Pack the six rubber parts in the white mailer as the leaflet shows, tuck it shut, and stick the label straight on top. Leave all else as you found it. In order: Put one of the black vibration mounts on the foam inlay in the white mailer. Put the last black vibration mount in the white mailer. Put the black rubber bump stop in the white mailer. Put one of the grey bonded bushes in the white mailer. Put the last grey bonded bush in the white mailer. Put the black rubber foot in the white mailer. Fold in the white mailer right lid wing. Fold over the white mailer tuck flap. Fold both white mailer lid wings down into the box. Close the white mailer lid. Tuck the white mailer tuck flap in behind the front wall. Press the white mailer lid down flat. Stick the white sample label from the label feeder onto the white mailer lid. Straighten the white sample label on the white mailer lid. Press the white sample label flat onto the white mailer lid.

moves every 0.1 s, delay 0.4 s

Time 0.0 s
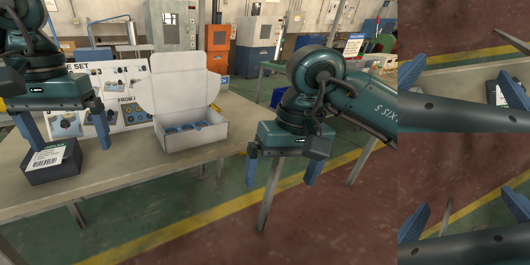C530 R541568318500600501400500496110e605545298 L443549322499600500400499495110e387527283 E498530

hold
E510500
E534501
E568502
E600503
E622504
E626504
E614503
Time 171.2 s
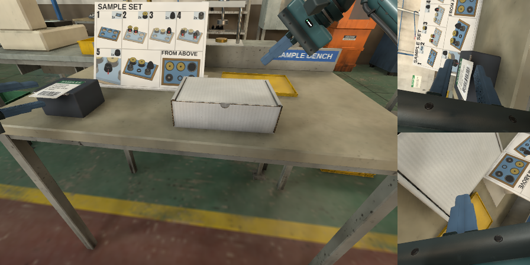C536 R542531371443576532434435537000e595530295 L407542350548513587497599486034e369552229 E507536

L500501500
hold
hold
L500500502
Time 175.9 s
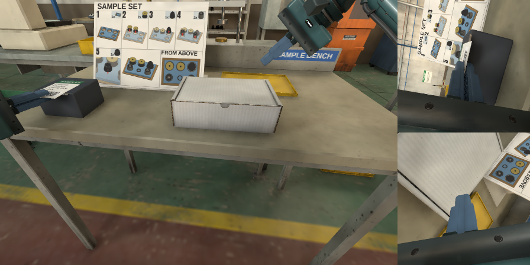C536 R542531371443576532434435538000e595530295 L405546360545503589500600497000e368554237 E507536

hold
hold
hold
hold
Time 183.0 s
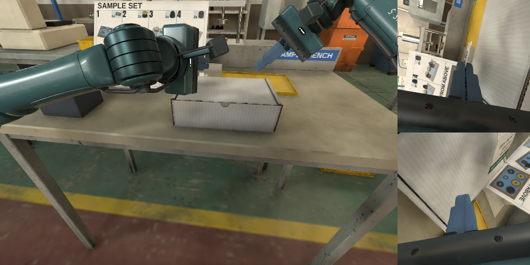C536 R538535371439575525430434528000e593531297 L510529361543527586496596471000e412535312 E507536

L507504500
hold
hold
hold
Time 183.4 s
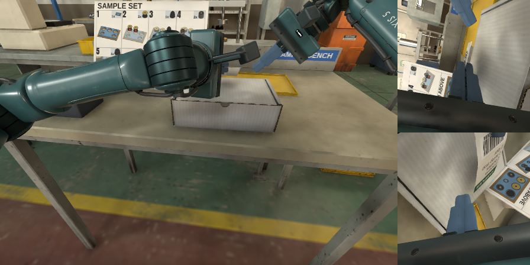C536 R537535371439575524430434527000e592532297 L517531361543527586496596471000e420535316 E507536

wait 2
L500502500
L500504500
L500505500
L500505499499499500500
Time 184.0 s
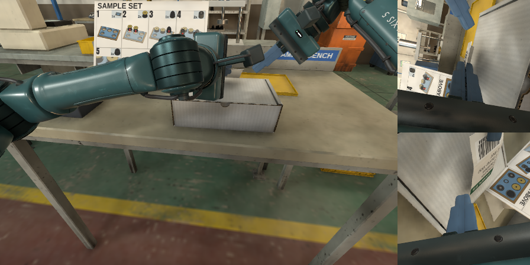C536 R537536371439575524430434527000e592532297 L518531361543527586496596471000e421536316 E507536

L500506497497499500500
L501506496495500500500
L500506497495500500500
L499506497494500501500
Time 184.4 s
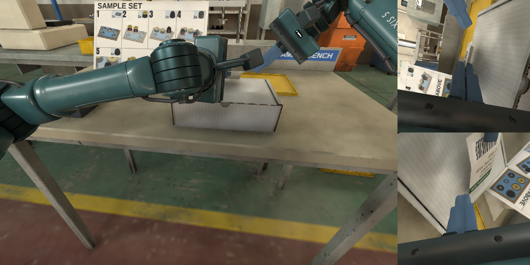C536 R537536371439575524430434527000e592532297 L518533361542528586497596471000e421536316 E507536

L499507497494500501500
L500507498494500501500
L500507498494500501500
L500507498494500500500
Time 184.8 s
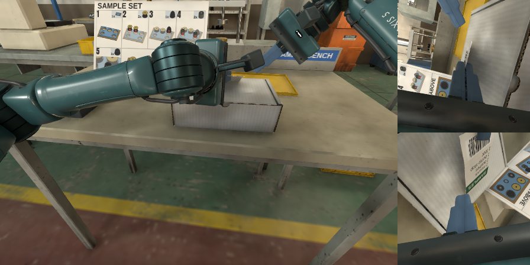C536 R537536371439575524430434527000e592532297 L518536360542534584496593464000e421537316 E507536

L500506499494500500500
L500507500495500501500
L500505500497500501500
L500504500498500500500
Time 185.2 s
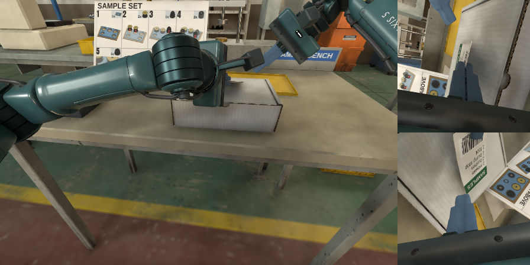C536 R537536371439575524430434527000e592532297 L518539359542542581495590456000e422537316 E507536

hold
L500501500499500500500
hold
hold
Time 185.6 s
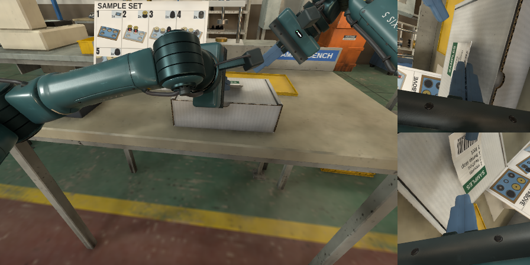C536 R537536371439575524430434527000e592532297 L518541359542546578495587451000e422537316 E507536

R499500500
R496501501
R491502502
R487504504501499500500
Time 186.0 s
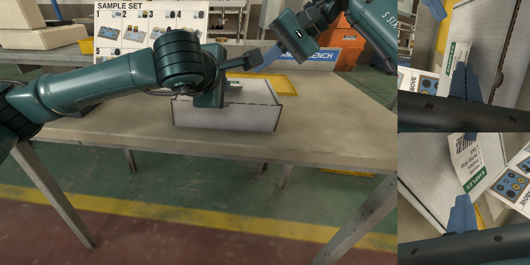C536 R537536371439575524430434527000e592532297 L518541358541547578495587450000e422537316 E507536

R483504505
R480504507
R478504507
R479505506
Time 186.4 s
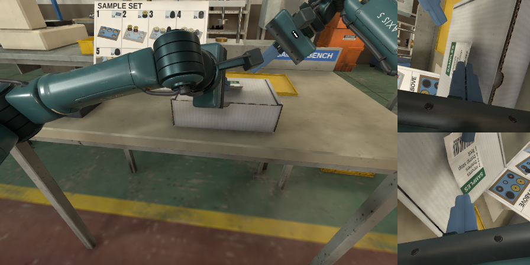C536 R533537372439575524429434526000e590532298 L518541358541547578495587450000e422537316 E507536

R479507505
R481509505
R484510505
R488509503
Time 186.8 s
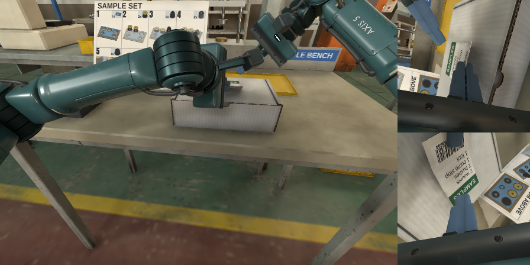C536 R524538375438575524429434526000e584532301 L518541358541547578495587450000e422537316 E507536

R492508502
hold
R499501500
hold
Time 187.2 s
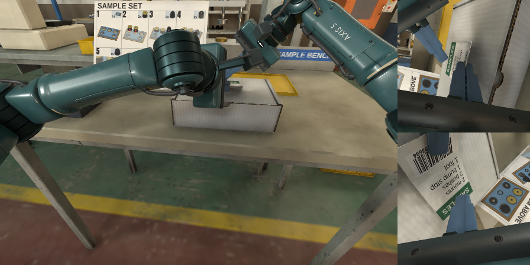C536 R518543376439575524429434526000e580533302 L518541358541547578495587450000e422537316 E507536

hold
hold
R500502500
R500503500
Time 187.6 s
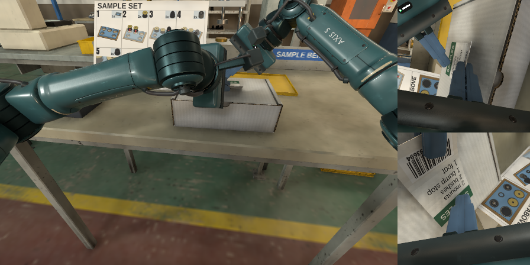C536 R517543376439575524429434526000e579534302 L518541358541547578495587450000e422537316 E507536

R500504500
R500504500
R500504500
R500504501
hold
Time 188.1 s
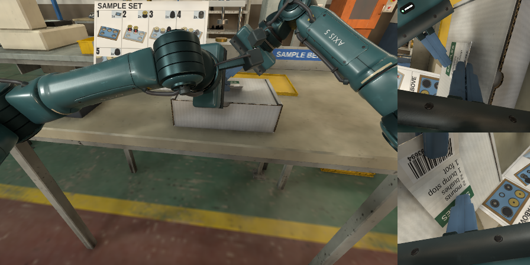C536 R517544376438575524429434526000e580534302 L518541358541547578495587450000e422537316 E507536

R500504501
hold
R500505500
hold
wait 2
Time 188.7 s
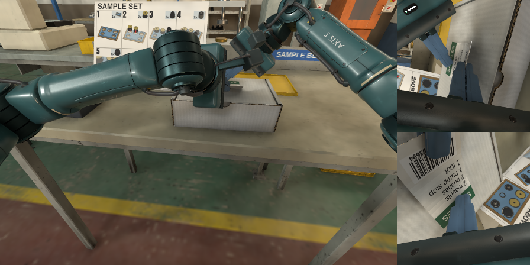C536 R517545377438575524430434525000e580535302 L518541359541547578495587450000e422537316 E507536

L500500501500500500514
L500500501500500500509
hold
hold
L500499498
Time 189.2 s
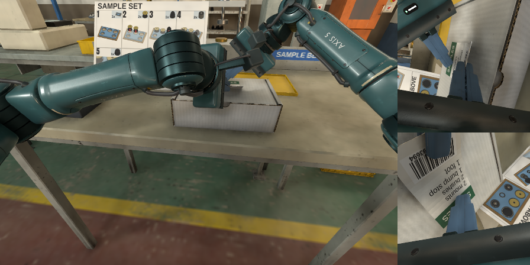C536 R517545377438575525430433525000e580535302 L518541359541547578495587450003e422537316 E507536

L500496494
L498492488
L496489483
L490488482500500500540
